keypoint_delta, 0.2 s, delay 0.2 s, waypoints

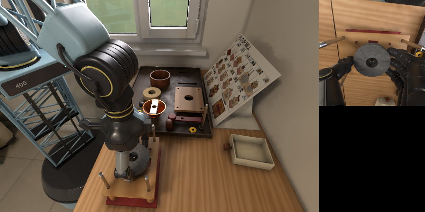R -91 401 237, 0 100 0, 7 0 100, 89, tips 0 -56 176, 30 46 178, 0 56 178, -30 48 178. Camera 1364, -2 66 75, 100 3 0

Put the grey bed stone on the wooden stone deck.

R500503500501501514499501486t500531495i500483497m500483499r500482498
